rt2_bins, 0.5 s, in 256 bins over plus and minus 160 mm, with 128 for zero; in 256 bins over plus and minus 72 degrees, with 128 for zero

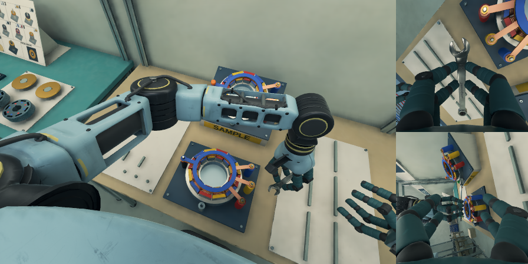R 365 -288 1065, 54 80 -26, -14 -22 -97, 69, tips 19 -43 131, 19 43 131, -19 42 131, -19 -42 131. L 369 -134 1039, -16 -19 -97, 58 78 -25, 9, tips 19 12 130, 19 -14 131, -19 -12 130, -19 12 131. Base. Camera 119 24 1531, 51 21 -83, 38 -93 0

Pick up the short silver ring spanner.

0 128 128 128 128 128 128 96 128 128 128 128 128 128 128 128 128 128 128 128 153 140 118 135 123 133 255 128 128 128 128 128 128 128 128 128 128 128 128 128 128 128
